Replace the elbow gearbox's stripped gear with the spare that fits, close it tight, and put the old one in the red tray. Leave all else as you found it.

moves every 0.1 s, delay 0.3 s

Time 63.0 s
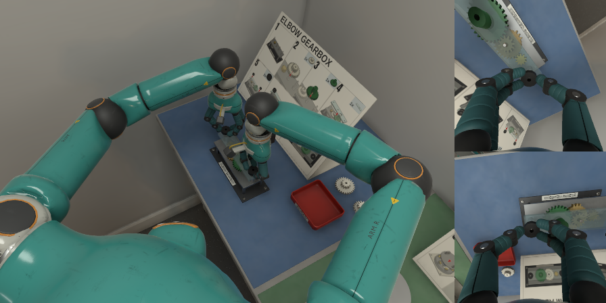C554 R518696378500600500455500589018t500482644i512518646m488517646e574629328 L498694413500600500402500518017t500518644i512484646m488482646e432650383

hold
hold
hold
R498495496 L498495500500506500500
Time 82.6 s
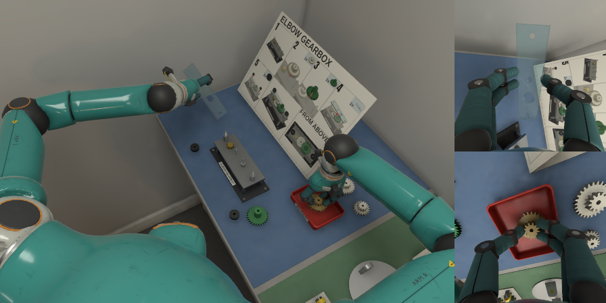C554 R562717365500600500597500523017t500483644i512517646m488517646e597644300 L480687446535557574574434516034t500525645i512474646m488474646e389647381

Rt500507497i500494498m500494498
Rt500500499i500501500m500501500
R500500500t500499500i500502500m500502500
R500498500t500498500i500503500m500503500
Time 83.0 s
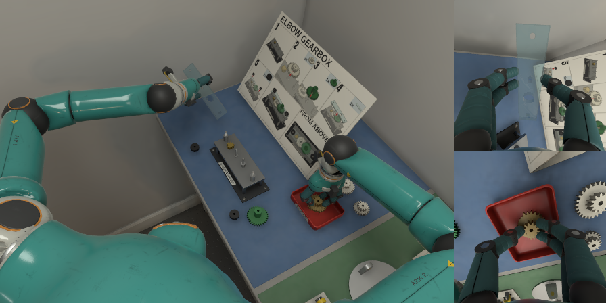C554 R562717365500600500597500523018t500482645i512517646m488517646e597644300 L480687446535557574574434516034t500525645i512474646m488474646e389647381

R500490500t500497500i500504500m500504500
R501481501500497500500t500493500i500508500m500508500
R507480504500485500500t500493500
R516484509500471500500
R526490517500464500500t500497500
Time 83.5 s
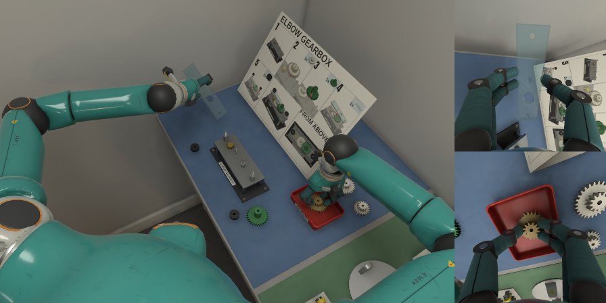C554 R562714365500600500597500524024t500479645i512521646m488520646e597642300 L480687446535557574574434516034t500525645i512474646m488474646e389647381

R534495523501462500500
R536500524501462500500
R534504523501462499500
R525509517501465499500
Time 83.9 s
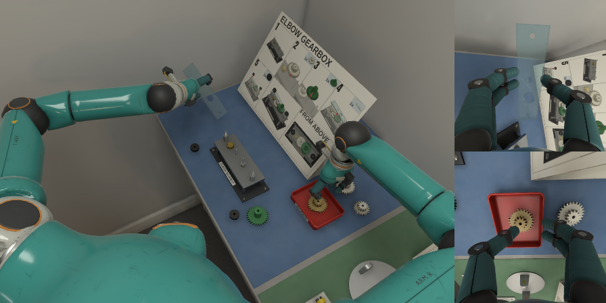C554 R570708370500600500579500562037t500473645i512527646m488527646e597639301 L480687446535557574574434516034t500525645i512474646m488474646e389647381

R516513511501470499500
R508510505500481499500
hold
R500500500
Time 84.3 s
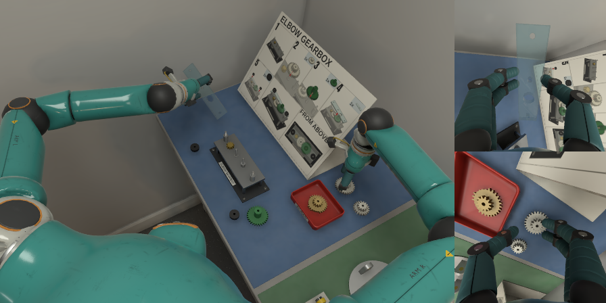C554 R583711378499600500537500593038t500472645i512527646m488527646e594641306 L480687446535557574574434516034t500525645i512474646m488474646e389647381

hold
R500501499
R500505499501500500500
R501510499
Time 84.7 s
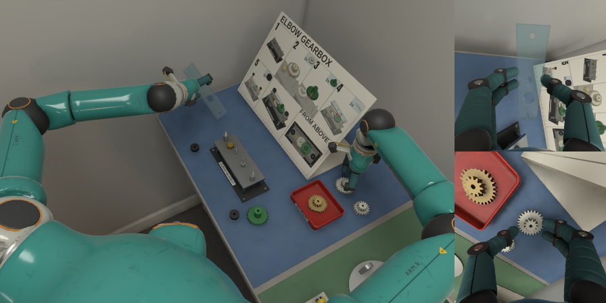C554 R584713379500600500526500597038t500472645i512527646m488527646e593641306 L480687446535557574574434516034t500525645i512474646m488474646e389647381

R501511499
R500509499
R500505500
hold
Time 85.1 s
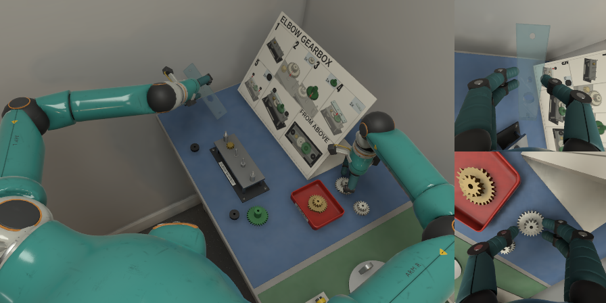C554 R585715379500600500526500597038t500472645i512527646m488527646e594643306 L480687446535557574574434516034t500525645i512474646m488474646e389647381

hold
hold
Rt500507500i500492500m500493500
Rt500511500i500489500m500489500
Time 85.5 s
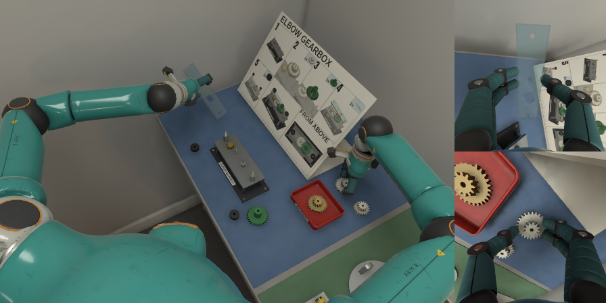C554 R585717379500600500526500597038t500472645i512527646m488527646e593643306 L480687446535557574574434516034t500525645i512474646m488474646e389647381

R500502501t500511500i500489500m500489500
R500503501t500502500i500499500m500499500
Rt500504499i500497499m500497499
Rt500510496i500493498m500493498
Rt500516494i500488496m500488496
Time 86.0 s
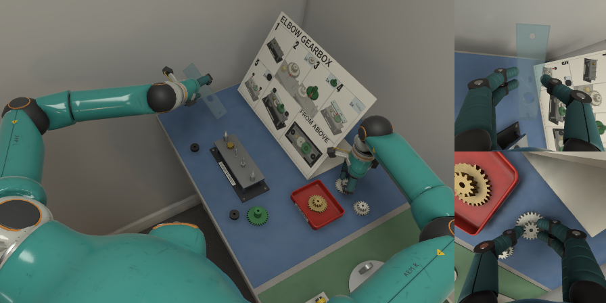C554 R585718379500600501526499597020t500481645i512518647m488518646e593644306 L480687446535557574574434516034t500525645i512474646m488474646e389647381

Rt500514494
Rt500515494i500488496m500489496
Rt500509497i500492498m500492498
hold
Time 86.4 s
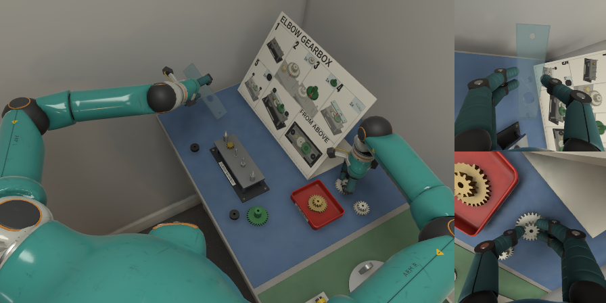C554 R584718379500600500526500597017t500483645i512517646m488517646e593644306 L480687446535557574574434516034t500525645i512474646m488474646e389647381

R500498499
R500489499499501500500
R497478498500503500500
R486470492500507500500
R473469484499511500500
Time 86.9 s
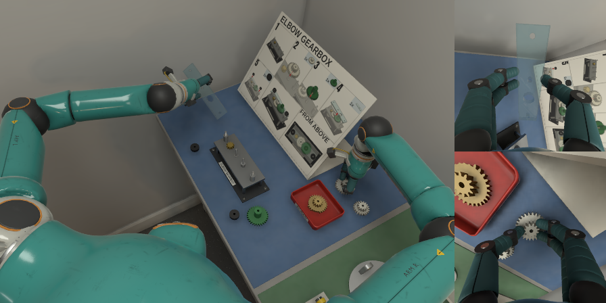C554 R585716379500600500527500596018t500482645i512517646m488517646e593643306 L480687446535557574574434516034t500525645i512474646m488474646e389647381

R462473481499513500500e506483492
R455480481500513500500t500512496i500491497m500491497
R451484489500513501500t500513495i500490496m500490496
R449486499499514501500t500512496i500491497m500491497
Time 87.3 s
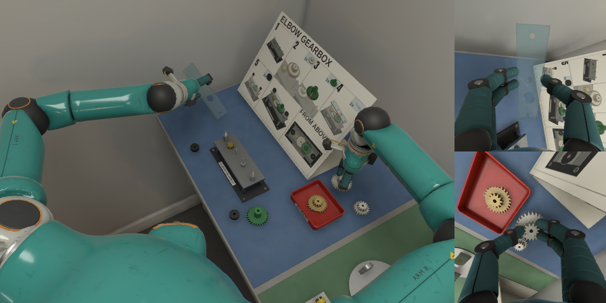C554 R574704373500600500540500592018t500482645i512517646m488517646e596636302 L480687446535557574574434516034t500525645i512474646m488474646e389647381

R449486509499514501500t500510496i500492497m500492497
R450486516499514501500
R452487522499514501500
R454488525499513501500
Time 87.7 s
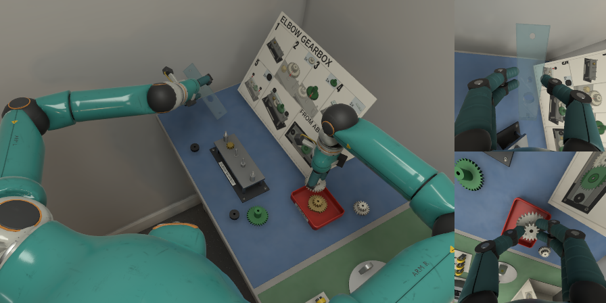C554 R553697372500600501558499582017t500482645i512517646m488517646e592634309 L480687446535557574574434516034t500525645i512474646m488474646e389647381

R454489527500513500500
R454490528500513500500
R454491528500513501500
R455494528500514501500
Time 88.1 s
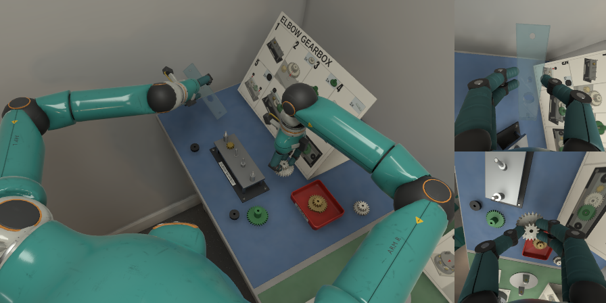C554 R532692383500600500573500568018t500482645i512517646m488517646e579633324 L480687446535557574574434516034t500525645i512474646m488474646e389647381

R457500526500513500500
R461507522500511500500
R476514513500508500500t500512495i500490497m500491497
R491517506501504500500t500511496i500492497m500492497
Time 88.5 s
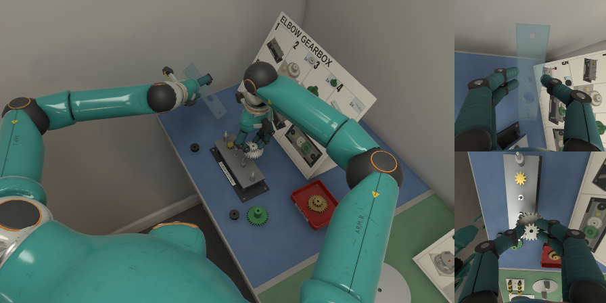C554 R513690395500600499585500552018t500482645i512517646m488517646e559632336 L480687446535557574574434516034t500525645i512474646m488474646e389647381

R499513501t500510496
hold
R500500500
hold
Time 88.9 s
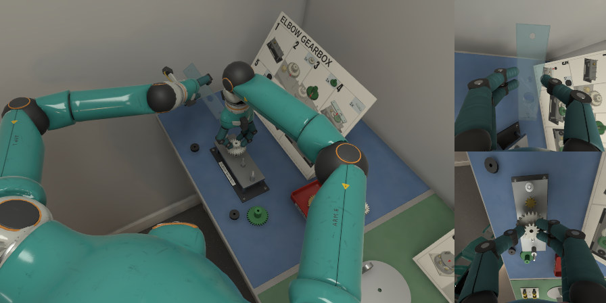C554 R507696398500600500589500546018t500483645i512517646m488517646e552635339 L480687446535557574574434516034t500525645i512474646m488474646e389647381

hold
R500500501501498499500
R500501501501496499500
R500501501
R500502500500498500500 Lt500480494m500518494
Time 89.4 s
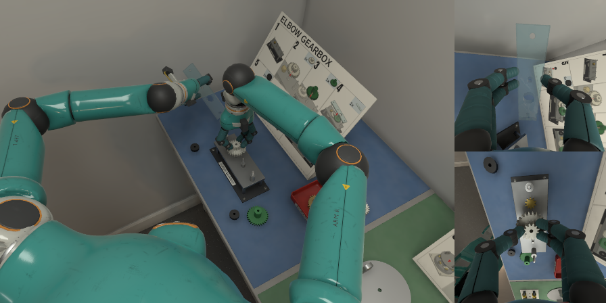C554 R507696399501600501588499547018t500482645i512517646m488517646e552635339 L480687446535557574574434516034t500525645i512474646m488474646e389647381

R500503500
R500503500
R500504500
R500504500
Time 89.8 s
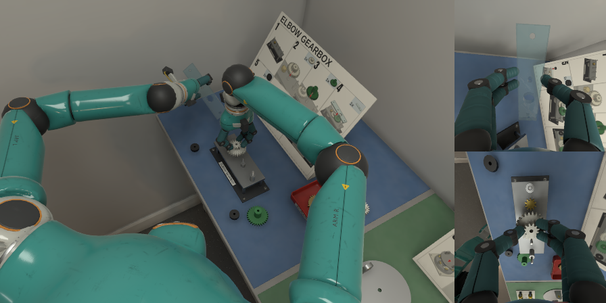C554 R507697399501600501587499550018t500482645i512517646m488517646e552636339 L480687446535557574574434516034t500526645i512474646m488475646e389647381

hold
hold
hold
R500504500
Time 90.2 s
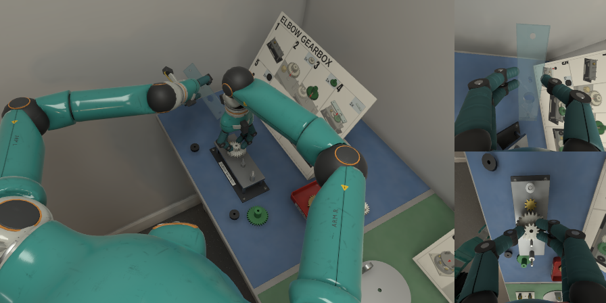C554 R507698399501600501587499550018t500482645i512517646m488517646e552636339 L480687446535557574574434516034t500526645i512475646m488475646e389647381

R500507500
R500508500
R500507500
R500507500
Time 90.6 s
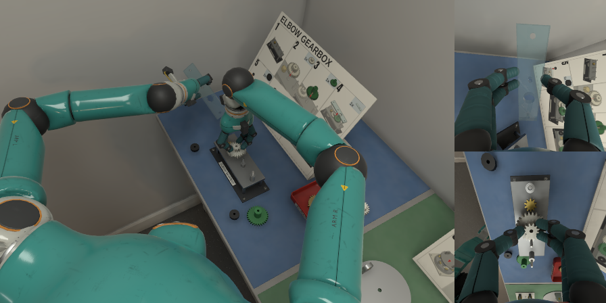C554 R507699399501600501587499550018t500482645i512517646m488517646e552637339 L480687446535557574574434516034t500526645i512475646m488475646e389647381

R500507501
R500506501
R500506500
R500504500t500512495i500491497
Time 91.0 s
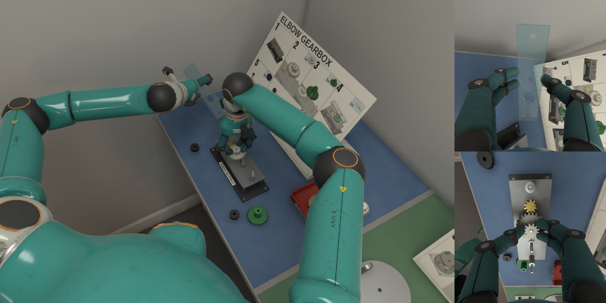C554 R507702399501600501587499550018t500482645i512517646m488517646e551639339 L480687446535557574574434516034t500526645i512475646m488475646e389647381

R500503501m500491497
Rt500510497i500493498m500493498
Rt500511496i500492497m500492497
Rt500512495i500491497m500491497
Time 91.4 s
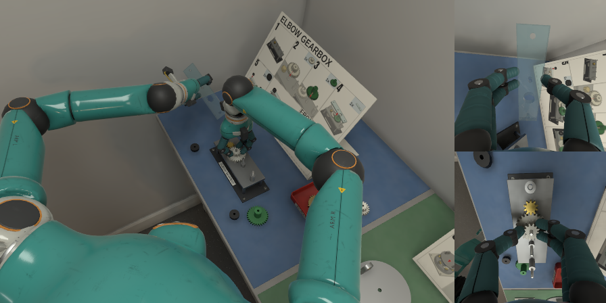C554 R507704399501600501587499550017t500483645i512517646m488517646e551640339 L480687446535557574574434516034t500526645i512475646m488475646e389647381

Rt500514494i500489496m500490496
Rt500511495i500492497m500492497
Rt500504499i500497499m500497499
R500500500t500499500i500501500m500501500
Rt500498500i500502500m500502500
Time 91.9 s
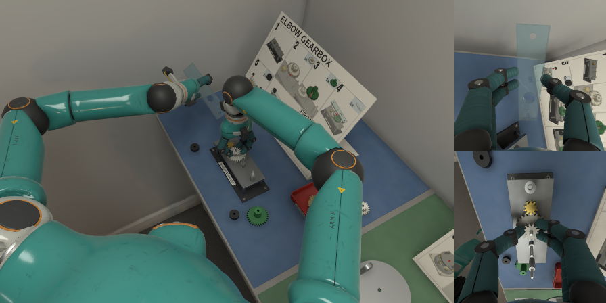C554 R507704399501600501587499550017t500483645i512516646m488517646e551640339 L480687446535557574574434516034t500526645i512475646m488475646e389647381

R500498501t500497500i500503500m500503500
R500489500t500496500i500504500m500504500
R500478499t500493500i500506500m500507500
R503469491
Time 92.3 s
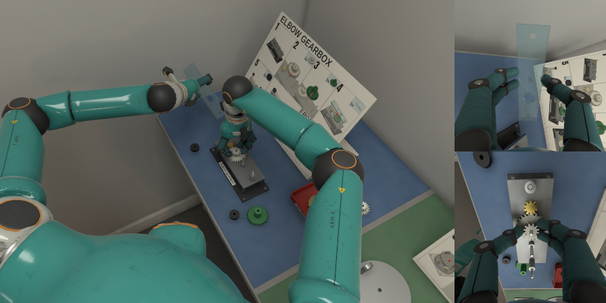C554 R507704399501600501587499550022t500480645i512519646m488519646e551640339 L480687446535557574574434516034t500526645i512475646m488475646e389647381

R506468481500501500500t500497500i500504500m500503500
R512477468t500499500
R515488457
R517496452499501500500
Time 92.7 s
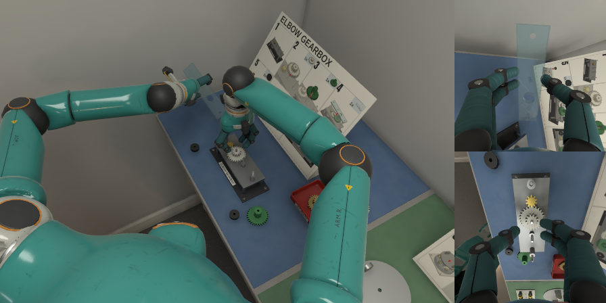C554 R508693395501600502587499549034t500474645i512524646m488525646e556633337 L480687446535557574574434516034t500526645i512475646m488475646e389647381

R517501452
R516507452
R515515454
R513527462499501500500
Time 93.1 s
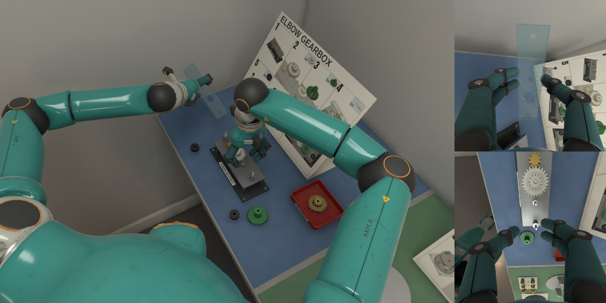C554 R515690376501600501588499548035t500474645i512525646m488525646e573632328 L480687446535557574574434516034t500526645i512475646m488475646e389647381

R510536471
R506538483
R503533493
R500520498
